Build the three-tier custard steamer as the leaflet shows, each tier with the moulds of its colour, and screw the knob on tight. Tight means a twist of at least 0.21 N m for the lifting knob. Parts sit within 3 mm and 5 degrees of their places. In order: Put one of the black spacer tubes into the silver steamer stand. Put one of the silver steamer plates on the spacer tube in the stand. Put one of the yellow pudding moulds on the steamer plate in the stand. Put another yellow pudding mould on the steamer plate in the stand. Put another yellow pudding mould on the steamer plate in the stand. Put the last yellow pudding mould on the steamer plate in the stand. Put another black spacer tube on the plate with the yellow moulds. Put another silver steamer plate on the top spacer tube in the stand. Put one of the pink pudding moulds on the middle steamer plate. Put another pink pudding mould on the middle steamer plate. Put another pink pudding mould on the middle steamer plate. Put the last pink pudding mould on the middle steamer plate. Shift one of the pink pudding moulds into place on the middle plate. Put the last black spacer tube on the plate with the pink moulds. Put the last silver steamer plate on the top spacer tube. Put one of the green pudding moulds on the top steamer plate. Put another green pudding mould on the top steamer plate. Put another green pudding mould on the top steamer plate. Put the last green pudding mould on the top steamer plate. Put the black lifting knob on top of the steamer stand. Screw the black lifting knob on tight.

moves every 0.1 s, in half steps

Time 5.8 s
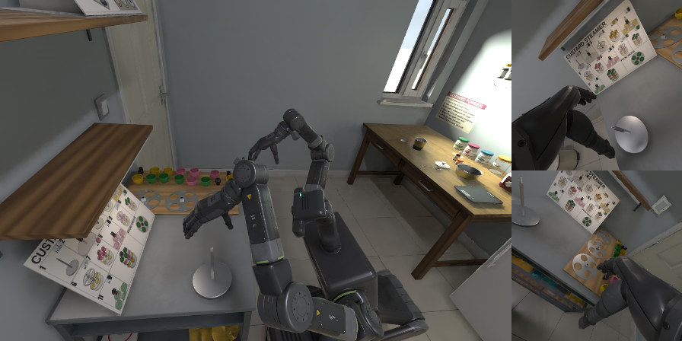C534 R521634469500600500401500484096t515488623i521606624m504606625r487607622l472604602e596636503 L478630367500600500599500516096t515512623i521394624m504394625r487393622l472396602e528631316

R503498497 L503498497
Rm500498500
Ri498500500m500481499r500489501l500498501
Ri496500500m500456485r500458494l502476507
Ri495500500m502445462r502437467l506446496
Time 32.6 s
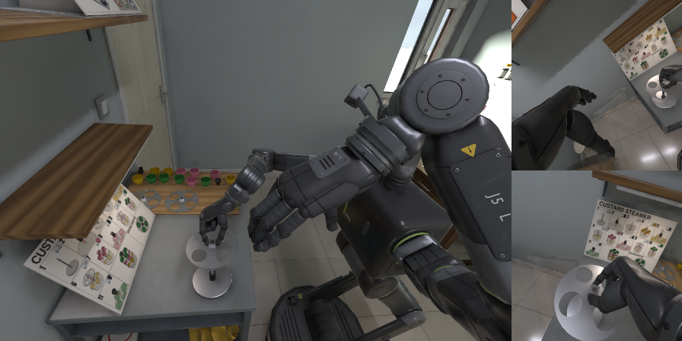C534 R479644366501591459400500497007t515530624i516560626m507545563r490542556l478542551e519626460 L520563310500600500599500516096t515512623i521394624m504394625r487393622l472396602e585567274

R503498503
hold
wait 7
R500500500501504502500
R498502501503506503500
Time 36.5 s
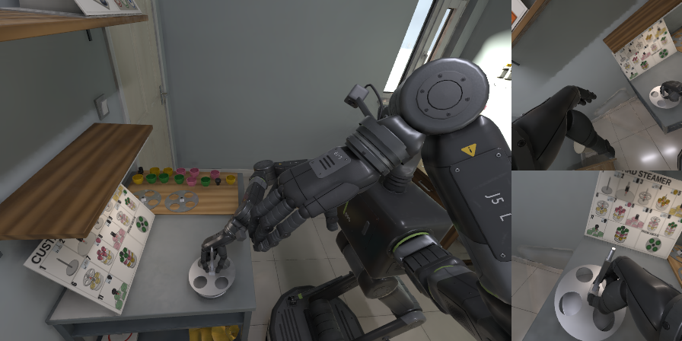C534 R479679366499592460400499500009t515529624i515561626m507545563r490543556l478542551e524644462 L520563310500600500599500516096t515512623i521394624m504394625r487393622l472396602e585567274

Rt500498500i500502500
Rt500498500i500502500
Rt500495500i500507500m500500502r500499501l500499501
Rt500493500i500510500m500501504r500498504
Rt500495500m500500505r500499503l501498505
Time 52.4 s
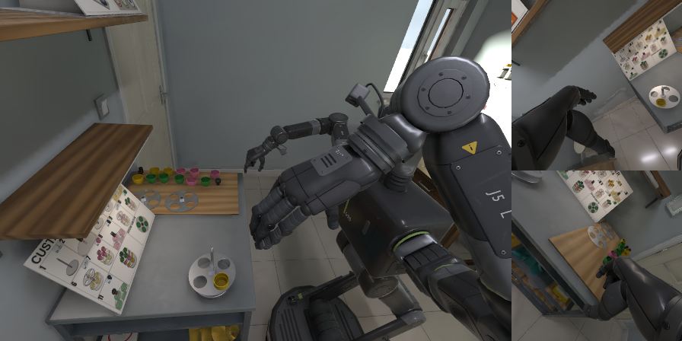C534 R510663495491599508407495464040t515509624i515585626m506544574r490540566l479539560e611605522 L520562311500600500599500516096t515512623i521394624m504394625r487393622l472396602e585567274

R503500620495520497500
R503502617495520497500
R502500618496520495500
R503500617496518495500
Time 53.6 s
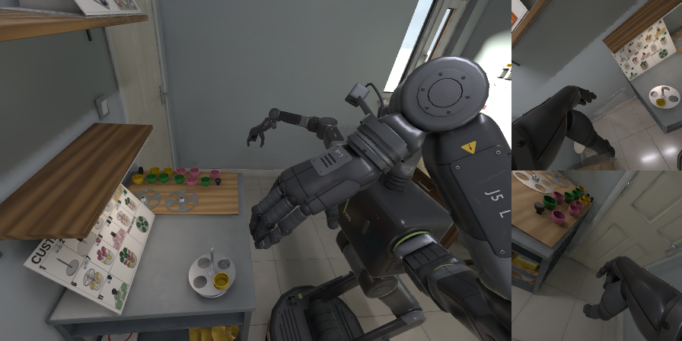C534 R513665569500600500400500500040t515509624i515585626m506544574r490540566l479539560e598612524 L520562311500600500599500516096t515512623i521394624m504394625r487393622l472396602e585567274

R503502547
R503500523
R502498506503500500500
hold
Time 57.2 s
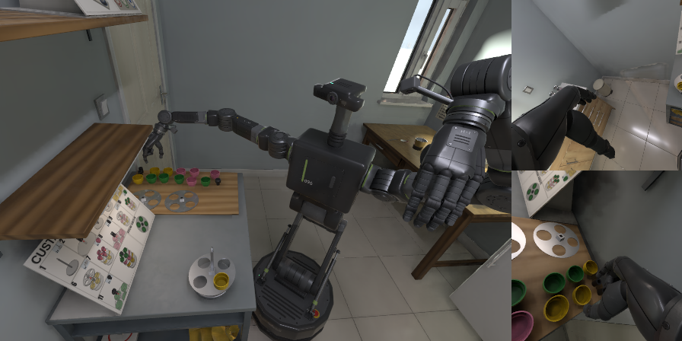C534 R381666508500600500430500428040t515509624i515585626m506544574r490540566l479539560e474614531 L578562332500600500556500583096t515512623i521394624m504394625r487393622l472396602e650568353

hold
hold
hold
hold
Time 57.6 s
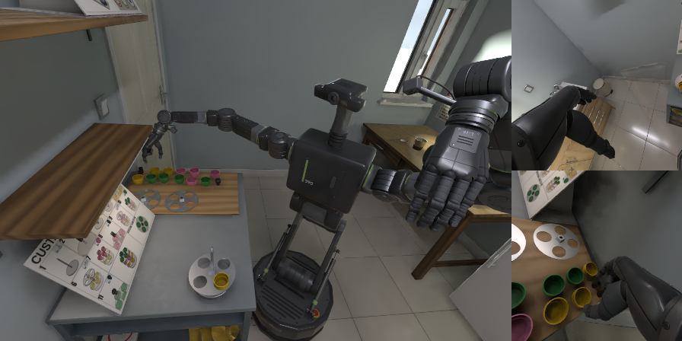C534 R382665507500600500431500428040t515509624i515585626m506544574r490540566l479539560e473614530 L579563331500600500556500583096t515512623i521394624m504394625r487393622l472396602e650567354

hold
hold
hold
hold
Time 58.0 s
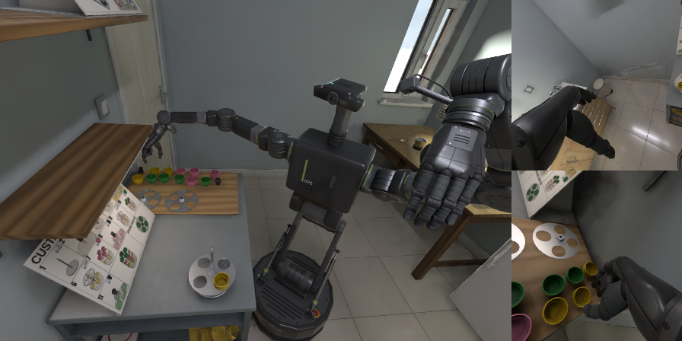C534 R381666507500600500431500428040t515509624i515585626m506544574r490540566l479539560e473614530 L578562332500600500556500583096t515512623i521394624m504394625r487393622l472396602e650567354

hold
hold
R500510500
R496524501
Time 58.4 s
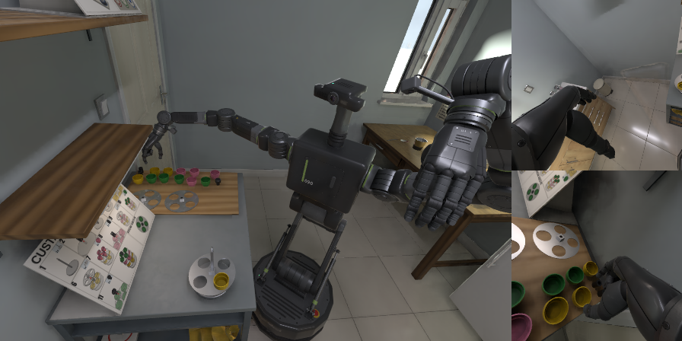C534 R381666508500600500431500428040t515509624i515585626m506544574r490540566l479539560e473614530 L579562332500600500556500583096t515512623i521394624m504394625r487393622l472396602e650567354

R494546502
R493562504
R494568502
R497560500t500503500
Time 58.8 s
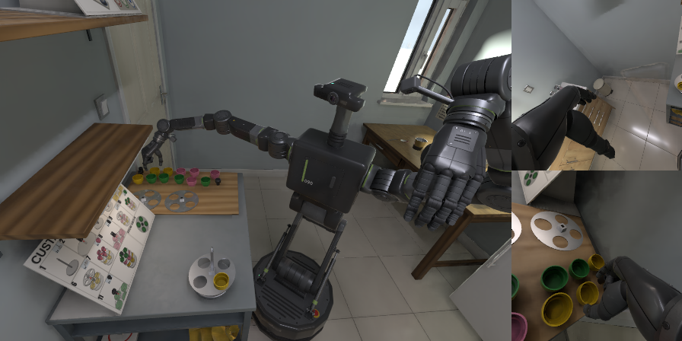C534 R380680508500600500431500428040t515509624i515585626m506544574r490540566l479539560e470616527 L578562332500600500556500583096t515512623i521394624m504394625r487393622l472396602e650567354

R502542499t500505500i500497499
R502522499
R502508499t500504500i500496500
Rt500503500i500495500
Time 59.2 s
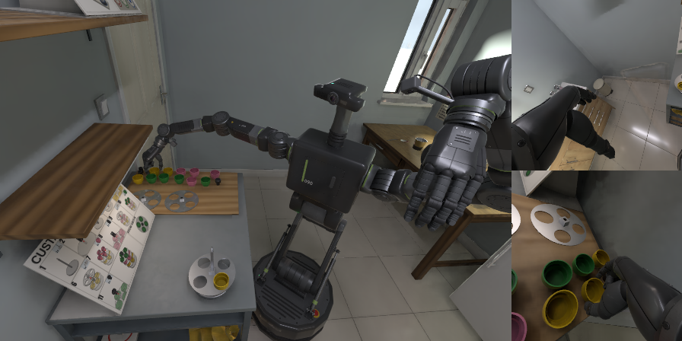C534 R380685508500600500431500428033t515514624i515581625m506544574r490540566l479539560e469617525 L579562331500600500556500583096t515512623i521394624m504394625r487393622l472396602e650567354

Rt500503500i500495500
Rt500503500i500495500
Rt500504500i500495500
Rt500499500i500499500
Rt500504499i500496499m500500499r500500499l500500499
Rt501509499i501492499m500500497r500500497l500500497
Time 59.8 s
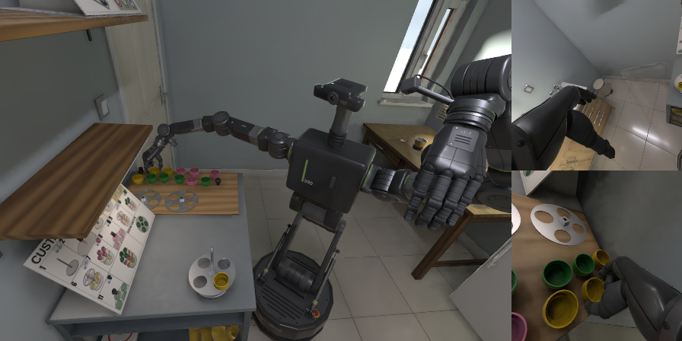C534 R380685508500600500431500428028t515516624i515576625m506544574r490540565l479539559e469617525 L579562331500600500556500583096t515512623i521394624m504394625r487393622l472396602e650567354

Rt501511499i501491499
Rt500511499i501490499m500500497r500500497l501500497
Ri501489499m500500497r500500497l501501498
Rm500500497l501501498
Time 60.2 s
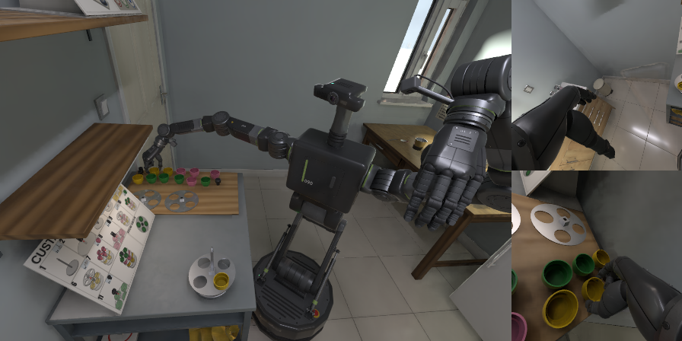C534 R380685508500600500431500428027t515518624i515576625m506544569r490540561l479540556e469617525 L579562332500600500556500583096t515512623i521394624m504394625r487393622l472396602e650567354

Rm500500497r500500497l500500498
Rm500500497l500500498
R502494499t501510498m500500497r500501497l500500498
R501484502
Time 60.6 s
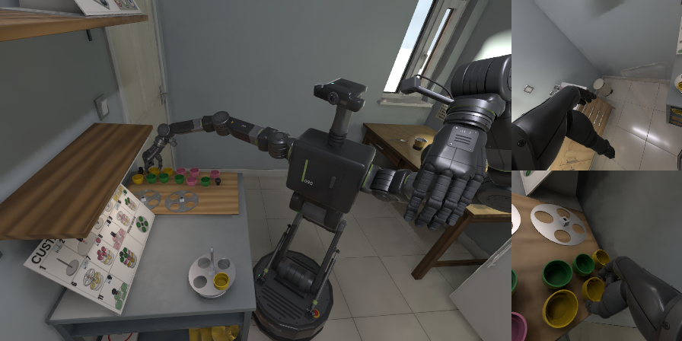C534 R380684509500600500431500428027t515517624i515575626m506544566r490540559l479540553e469617525 L579562331500600500556500583096t515512623i521394624m504394625r487393622l472396602e650567354

R501468504m500500497r500501498l500501498
R509446498
R522432482
R540444451i501490498m500501499r500501499l500501499
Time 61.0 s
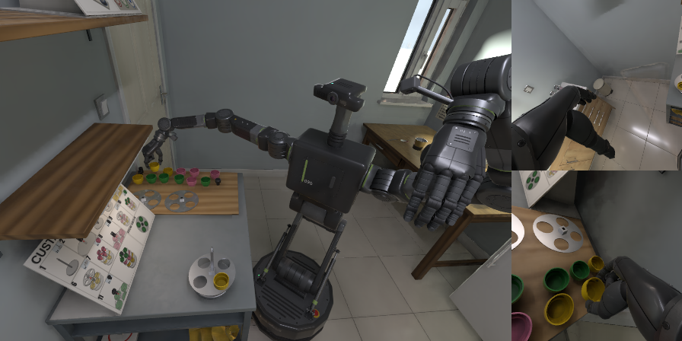C534 R382674507500600500430500428027t515517624i515575626m506544563r490541557l478541552e472615529 L578562332500600500556500583096t515512623i521394624m504394625r487393622l472396602e650567354

R557466424
R566484407
R568490403r499501499
R566492401
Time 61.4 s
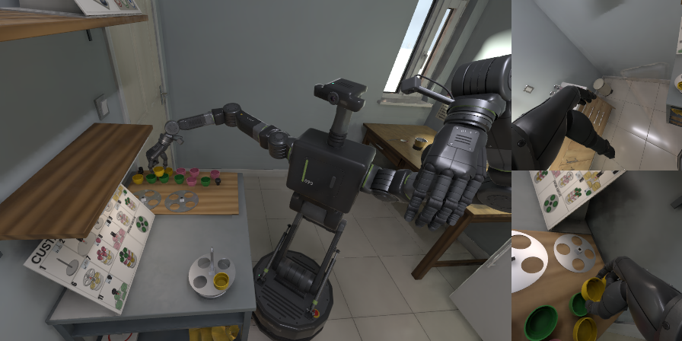C534 R395671489499600500430500428027t515517624i515575625m506545563r490542556l478542551e480609537 L579562332500600500556500583096t515512623i521394624m504394625r487393622l472396602e650567354

R566490401
R566490404e507490505
R566490404
R566490404
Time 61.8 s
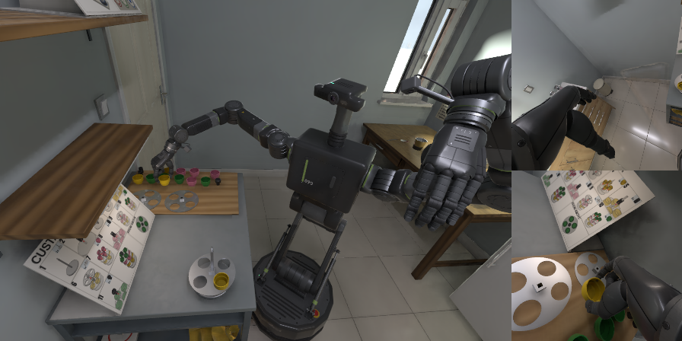C534 R408669470499600500431500428027t515517624i515575625m506545563r490543556l478542551e482606538 L579562332500600500556500583096t515512623i521394624m504394625r487393622l472396602e650567354

R568492403
R566492401
R565494402
R565496402
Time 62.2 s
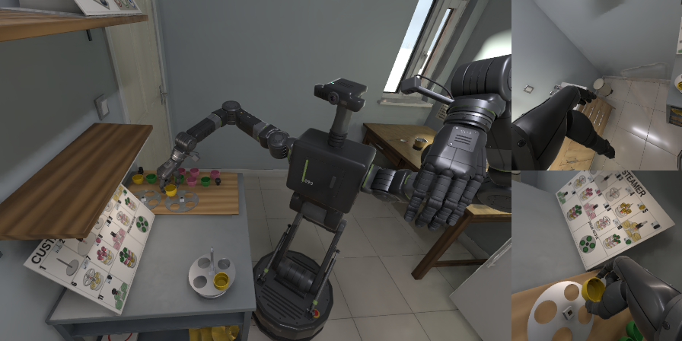C534 R421668451499600500430500428027t515517624i515575625m506545563r490543556l478542551e478606535 L579562331500600500556500583096t515512623i521394624m504394625r487393622l472396602e650567354

R565496402499500498500
R563498401
R563500401
R562502402
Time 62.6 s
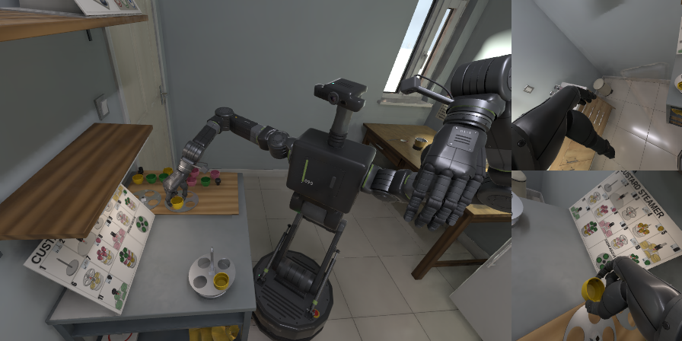C534 R432668434500600500431500428027t515517624i515575625m506545563r490543556l478542551e471612527 L578562331500600500556500583096t515512623i521394624m504394625r487393622l472396602e650567354

R563502401
R563502401
R563502401t502511499
R563502401e461546403
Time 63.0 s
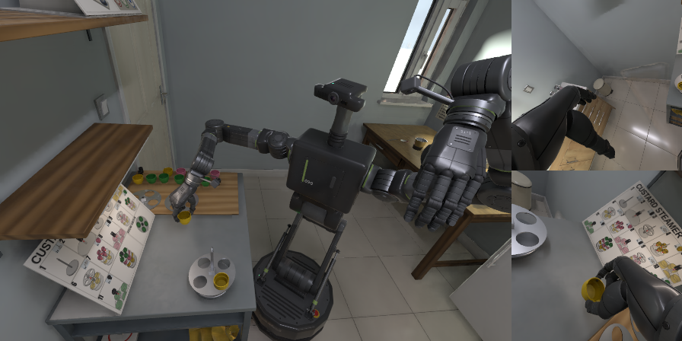C534 R446669412500600500430500428027t515517624i515575625m506545563r490543556l478542551e462621512 L578562331500600500556500583096t515512623i521394624m504394625r487393622l472396602e650567354

R563502401e467544395
R562502402e474536390
R562504402
R562502402
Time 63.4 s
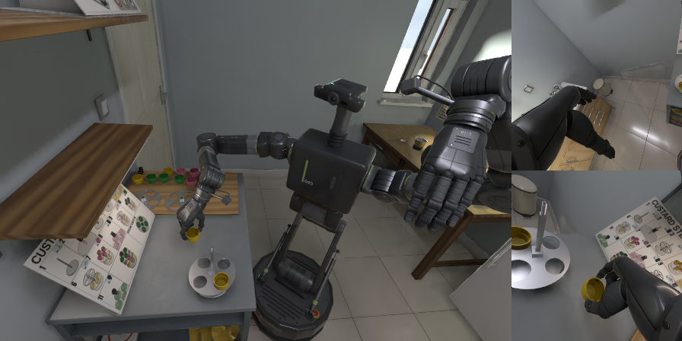C534 R457670395500600500430500428027t516517624i515575625m506545563r490543556l478542551e456629490 L578563331500600500556500583096t515512623i521394624m504394625r487393622l472396602e650567354

R562502405
R555506416
R545508432
R530508455
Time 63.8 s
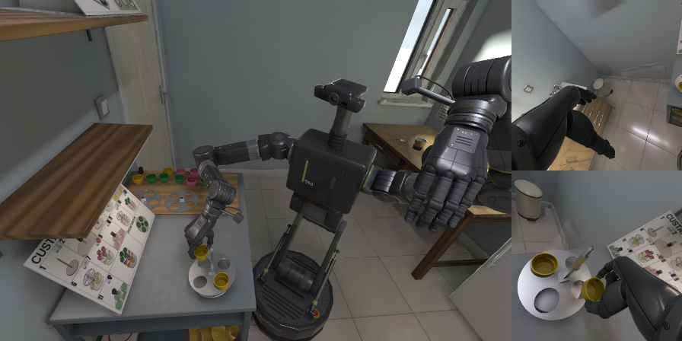C534 R469672376500600500431500428027t516517624i515575625m506545563r490543556l478542551e457635469 L579563331500600500556500583096t515512623i521394624m504394625r487393622l472396602e650567354

R515506474
R506504492
hold
R501498502
hold
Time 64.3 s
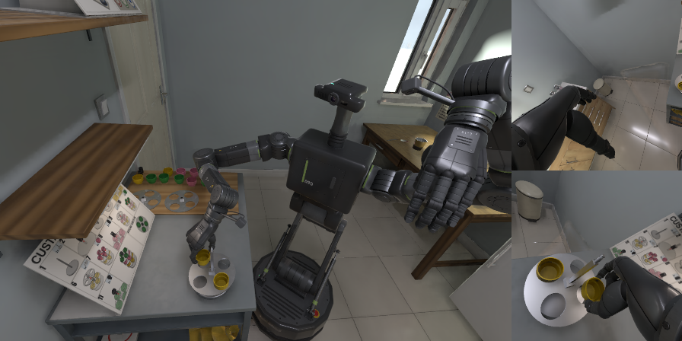C534 R470673374500600500431500428027t516517624i515575625m506545563r490543556l478542551e458636465 L579563331500600500556500583096t515512623i521394624m504394625r487393622l472396602e650567354

Rt500510499
hold
hold
R501498504
hold
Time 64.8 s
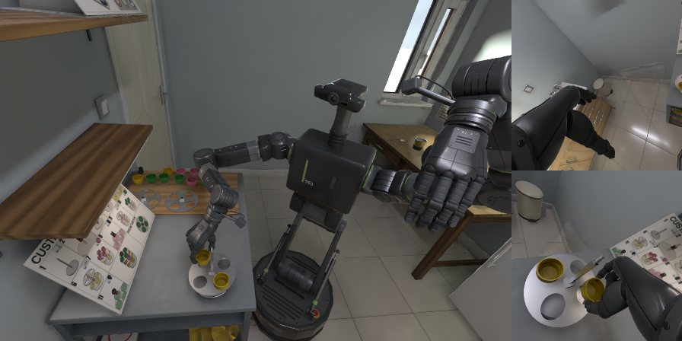C534 R470673374500600500431500428028t516517625i515575625m506545563r490543556l478542551e458636465 L579563331500600500556500583096t515512623i521394624m504394625r487393622l472396602e650567354

hold
hold
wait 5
R501506502
R501514502
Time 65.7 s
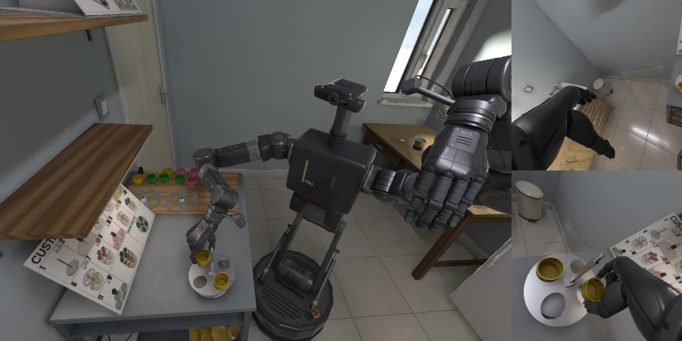C534 R470674374500600500431500428028t516517625i515575625m506545563r490543556l478542551e458636465 L579563331500600500556500583096t515512623i521394624m504394625r487393622l472396602e650567354

R501524502
R501528502
R501524502
R501514502t500508499i501493499
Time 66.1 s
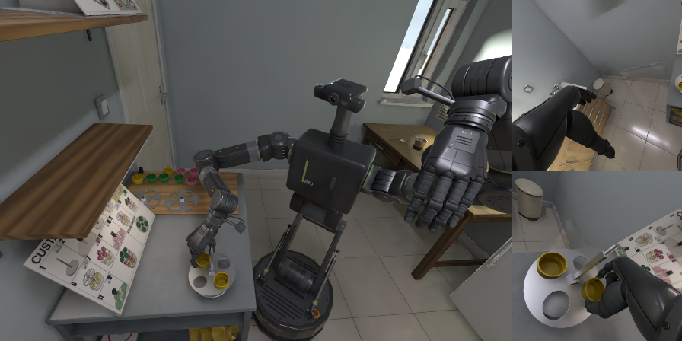C534 R470679374500600500431500428028t516517625i515575625m506545563r490543556l478542551e458639466 L579563331500600500556500583096t515512623i521394624m504394625r487393622l472396602e650567354

Rt500503500i500497500
R501502502t500499500i500501500
Rt500499500i500501500
Rt500498500i500502500
Rt500498500i500502500
Rt500495500i500505500m500500502r500499501l500499501
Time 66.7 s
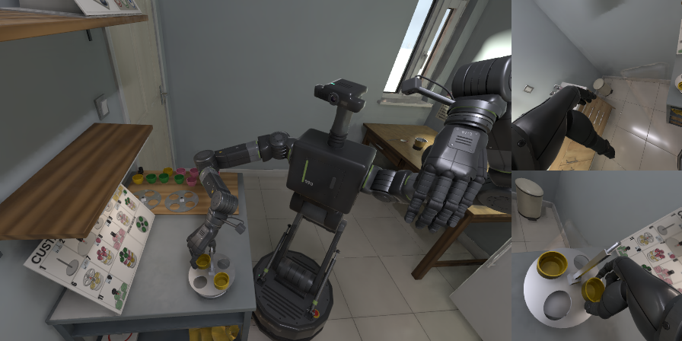C534 R470680374500600500431500428031t515515625i515578625m506545563r490543556l478542551e458639466 L579563331500600500556500583096t515512623i521394624m504394625r487393622l472396602e650567354

Rt500494500i500506500m500499506r501497503l500500503
Ri500505500r500498506l500499504
Rt500498500m500500506r500499504l501497504
Rm500500506r500500503l501498505
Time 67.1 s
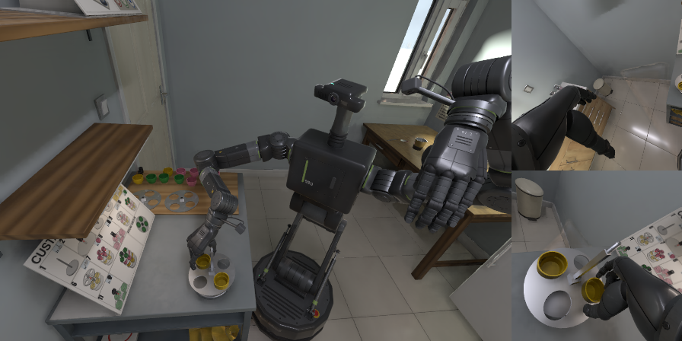C534 R470680374500600500431500428039t515509625i515584625m506544569r490540561l478540555e458639466 L579563331500600500556500583096t515512623i521394624m504394625r487393622l472396602e650567354

Rr500501504l500500503
Rl500501503
Rm500500501r500501503l501500502
Rm500500501r500500502
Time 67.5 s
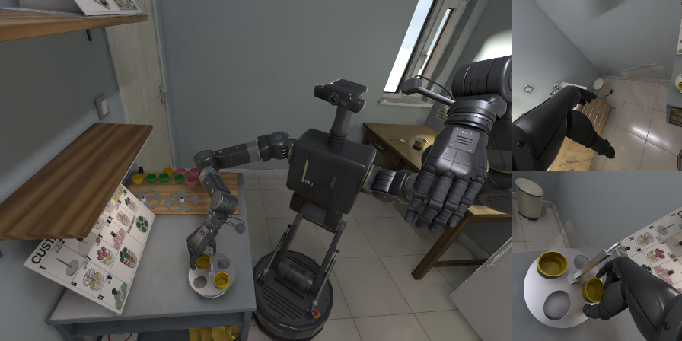C534 R470680374500600500431500428039t515509625i515584625m506544574r490541565l478540559e458639466 L579563331500600500556500583096t515512623i521394624m504394625r487393622l472396602e650567354

hold
R501490502r500499501
R501476502
R496462517501500502500e492476512
R483460545501498502500
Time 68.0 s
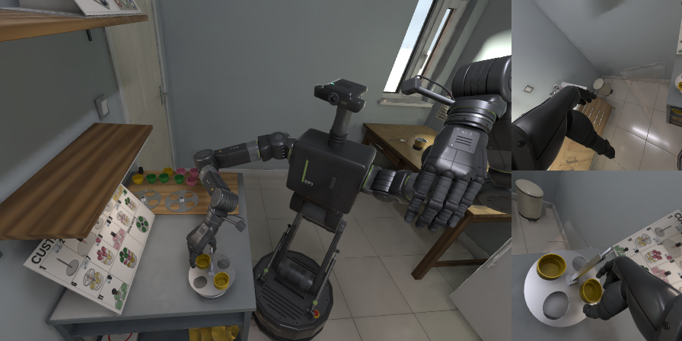C534 R470676375500600500431500428039t515509625i515584625m506544574r490540566l479539560e458637466 L579563331500600500556500583096t515512623i521394624m504394625r487393622l472396602e650567354

R470468574503498503500
R460484596503496503500
R454494605504496505500
R451498608505494506500
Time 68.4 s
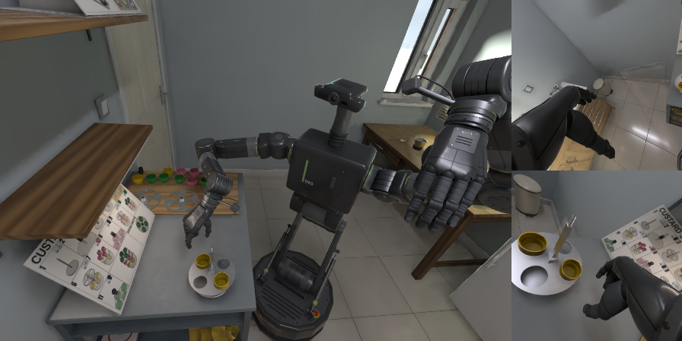C534 R462672392497600502432499426039t515509625i515584625m506544574r490540566l479539560e456632485 L579563331500600500556500583096t515512623i521394624m504394625r487393622l472396602e650567354

R451498608505494506500
R448498603505494506500
R442498600505494506500
R437498596505494506500
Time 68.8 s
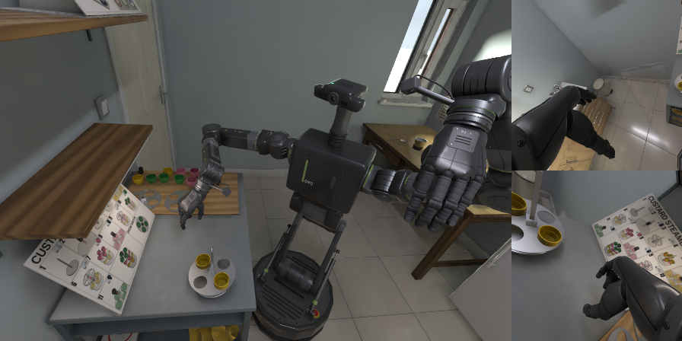C534 R451672413493600505436499424039t515509625i515584625m506544574r490540566l479539560e460624508 L579563331500600500556500583096t515512623i521394624m504394625r487393622l472396602e650567354

R430498594505494506500
R425496588505494506500
R420496582505494506500
R414496578506494508500
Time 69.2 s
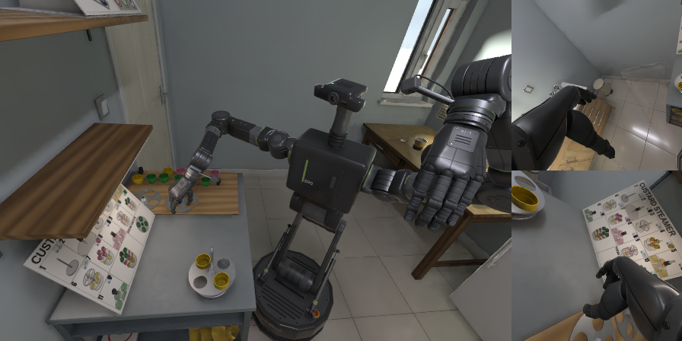C534 R436672431488599508439499421039t515509625i515584625m506544574r490540566l479539560e468614524 L579562331500600500556500583096t515512623i521394624m504394625r487393622l472396602e650567354

R415498576506494508500
R413498574506494508500e523482528
R413498574505494506500e519492523
R412496575506494508500
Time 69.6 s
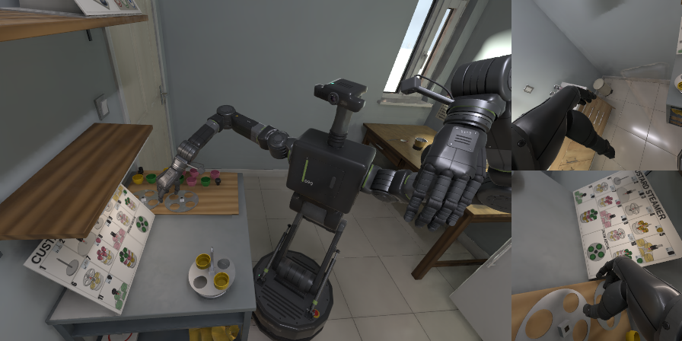C534 R418672446483598511443499418039t515509625i515584625m506544574r490540566l479539560e473610530 L579562331500600500556500583096t515512623i521394624m504394625r487393622l472396602e650567354

R412496575506494508500
R413498574506494508500
R412498575504494507500
R413496574504494507500
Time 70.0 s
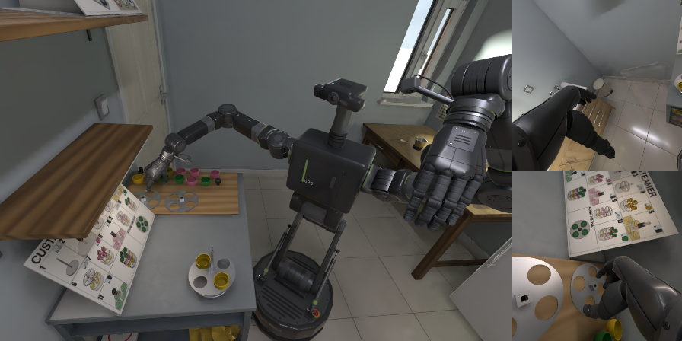C534 R399672462478597514446500416039t515509625i515584625m506544574r490540566l479539560e474609531 L578562331500600500556500583096t515512623i521394624m504394625r487393622l472396602e650567354

R413496574506494508500
R415496573506494508500
R415496573505494506500
R412496575505496506500
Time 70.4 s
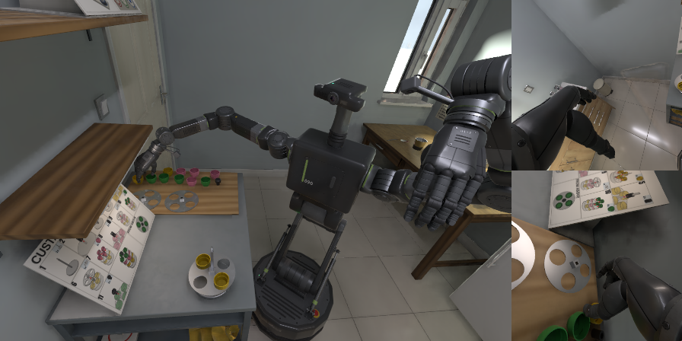C534 R384671475474595515449500414039t515509625i515584625m506544574r490540566l479539560e471612528 L578562331500600500556500583096t515512623i521394624m504394625r487393622l472396602e650567354

R418500570505496506500
R429504561
R450510544501498504500
R475514520
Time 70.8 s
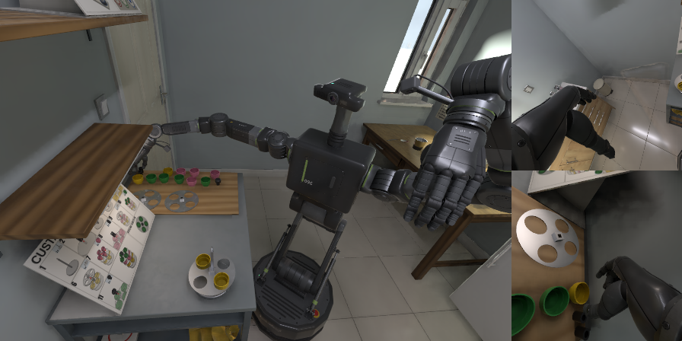C534 R367672489471594516451500413039t515509625i515584625m506544574r490540566l479539560e465617519 L578562331500600500556500583096t515512623i521394624m504394625r487393622l472396602e650567354

R492512506503500503500
R501506502
R503500500
hold
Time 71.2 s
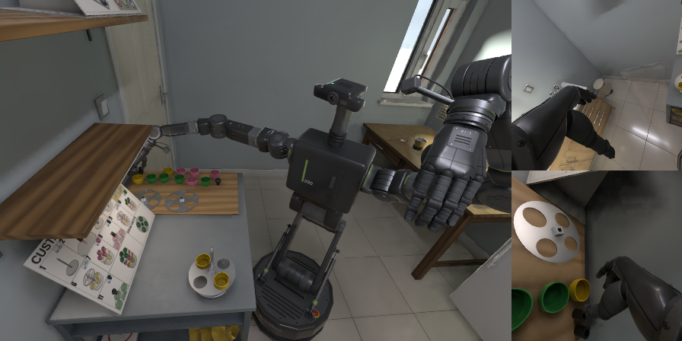C534 R366675490470594517451500413039t515509625i515584625m506544574r490540566l479539560e465618518 L579562331500600500556500583096t515512623i521394624m504394625r487393622l472396602e650567354

hold
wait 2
R502496496
R503496495
hold
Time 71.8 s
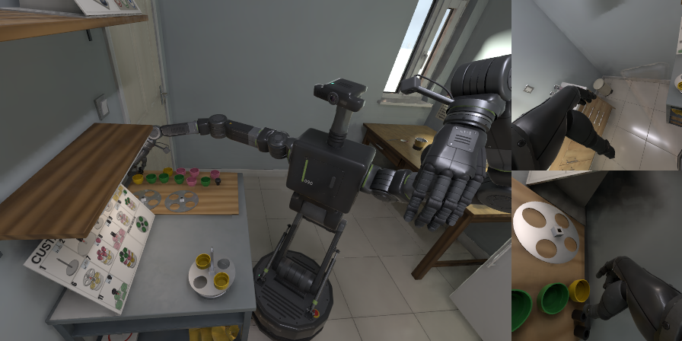C534 R366674490470594517451500413039t515509625i515584625m506544574r490540566l479539560e465618518 L578562331500600500556500583096t515512623i521394624m504394625r487393622l472396602e650567354

hold
hold
R502510499
R502522499
R500538497499498498500
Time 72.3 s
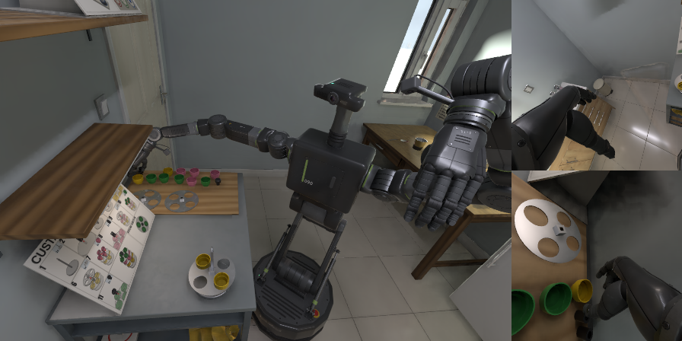C534 R366677490470594517451500413039t515509625i515584625m506544574r490540566l479539560e465619518 L579562331500600500556500583096t515512623i521394624m504394625r487393622l472396602e650567354

R502544499t500502500i500497500
R502538499t500504500i500495500
R502522499i500495500
Rt500503500i500495500
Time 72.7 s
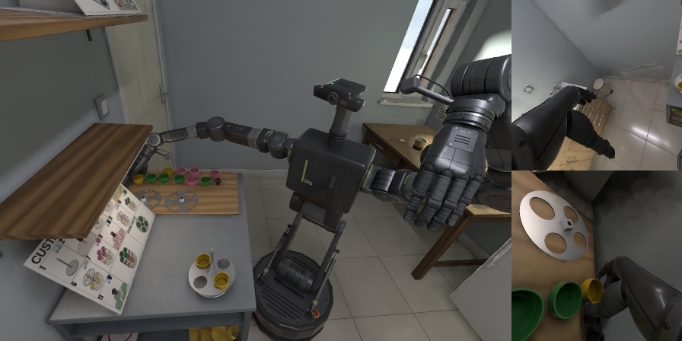C534 R366685490470594516452500412034t515512625i515579625m506544574r490540566l479539560e464621516 L578562331500600500556500583096t515512623i521394624m504394625r487393622l472396602e650567354

R502500499t499503500i500495500
Rt500503500i500495500
Rt500504500i500495500
Rt500500499i500499500
R502490496t500504499i500496499m500500499r500500499
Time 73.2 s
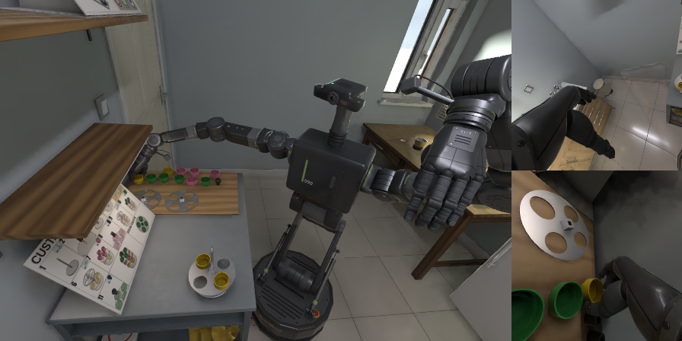C534 R366685490470594516452500412030t515515625i515575626m506544574r490540566l479539560e463621515 L578562331500600500556500583096t515512623i521394624m504394625r487393622l472396602e650567354

R501474492t500508499i501492499m500500497r500500497l500500498
R506452479500504500500t500511499i501490498
R518430465500508500500i501490498m500500497r500500497l501500497
R542430450500514500500t501511499i501489498m500500497r500500497
